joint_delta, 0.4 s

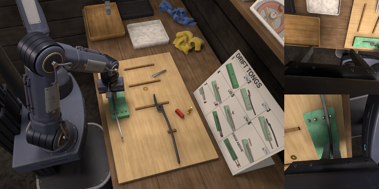R joints -60 32 -26 119 -4 43 135, 321 -20 55, 0 0 -100, -99 10 0, 8. L joints 5 1 -1 84 -20 93 -8, 378 361 288, 0 0 -100, 0 -100 0, 110. Torso joints 430. Base. Camera 295 -640 927, 15 56 -81, 97 -25 1

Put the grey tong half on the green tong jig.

R499501499503502498503514 B500500500
